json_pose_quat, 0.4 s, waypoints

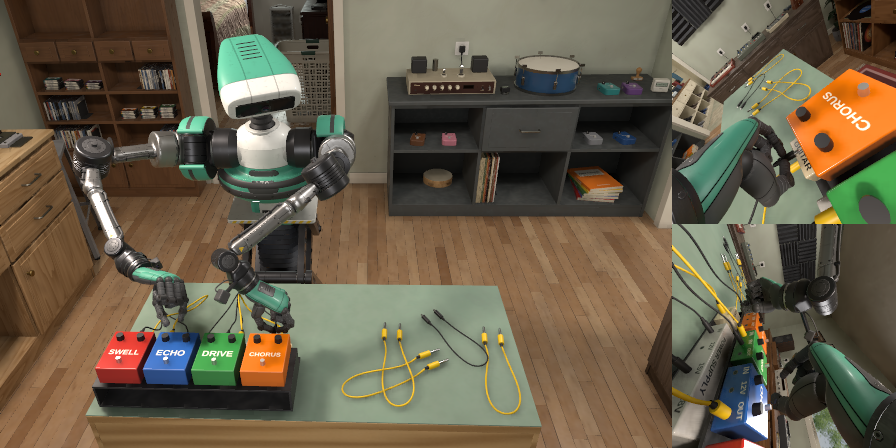R 632 -131 166, 72 27 -64, 3 91 42, 13, tips 15 27 124, 15 67 125, 6 43 74, -10 40 66, -21 39 60. L 583 89 80, 3 0 -100, -5 -100 0, 0, tips 18 -36 106, 19 -56 108, 7 -45 62, -10 -43 56, -22 -42 51. Base. Camera 1556 308 992, -85 -6 -53, -5 100 -3
{"right": {"position": [0.632, -0.131, 0.166], "rotation": [0.379, 0.098, 0.900, 0.192], "gripper": 0.013, "thumb": [0.015, 0.027, 0.124], "index": [0.015, 0.067, 0.125], "middle": [0.006, 0.043, 0.074], "ring": [-0.010, 0.040, 0.066], "little": [-0.021, 0.039, 0.060]}, "left": {"position": [0.583, 0.089, 0.080], "rotation": [0.001, 1.000, -0.023, 0.017], "gripper": 0.000, "thumb": [0.018, -0.036, 0.106], "index": [0.019, -0.056, 0.108], "middle": [0.007, -0.045, 0.062], "ring": [-0.010, -0.043, 0.056], "little": [-0.022, -0.042, 0.051]}, "base": [0.000, 0.000, 0.000]}

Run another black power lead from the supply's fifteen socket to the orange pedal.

{"right": {"index": [0.015, 0.066, 0.125]}, "left": {"position": [0.586, 0.087, 0.079], "rotation": [0.001, 1.000, -0.010, 0.017], "thumb": [0.020, -0.048, 0.100], "index": [0.022, -0.043, 0.100], "ring": [-0.011, -0.043, 0.055], "little": [-0.021, -0.042, 0.051]}}
